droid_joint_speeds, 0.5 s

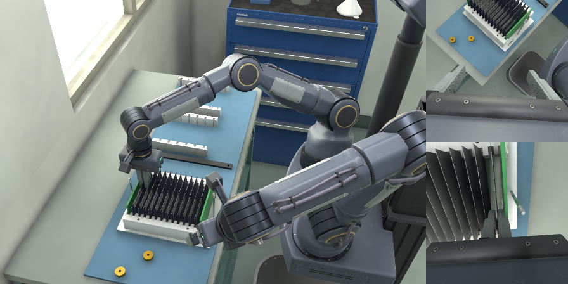R joints -29 70 8 44 -24 79 -50, 573 103 90, 0 1 -100, 100 -1 0, 4. L joints 24 -15 -11 107 13 76 -93, 310 352 272, 33 -42 -85, -79 -61 0, 110. Torso joints 532. Base. Camera 197 908 1058, 16 -72 -68, -98 -22 0

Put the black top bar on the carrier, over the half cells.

[-0.02, -0.04, 0.01, -0.05, 0.01, 0.09, -0.01, 0.94, 0.00, 0.00, 0.01, 0.00, 0.00, 0.00, 0.01, 0.36, 0.000, 0.000, 0.000, 0.000]
